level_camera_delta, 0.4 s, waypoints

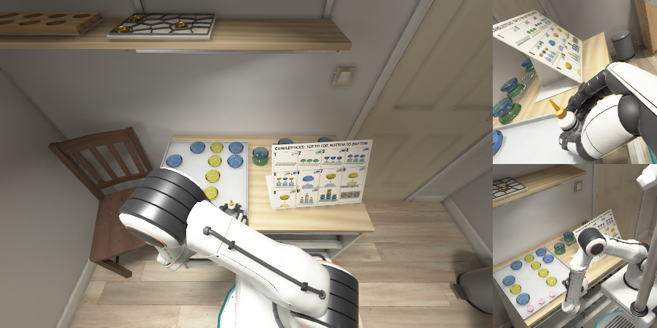R -59 777 393, 16 46 88, 98 1 -18, 27, tips 22 39 177, 34 87 178, 9 88 178, -14 59 83, -30 58 75. Base. Head 0 50. Camera 828, 0 77 64, 100 0 0

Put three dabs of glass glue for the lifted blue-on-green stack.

R500501500501499500501t500499500i500501500m500501500r500500500l500500499 B500500500 E499500
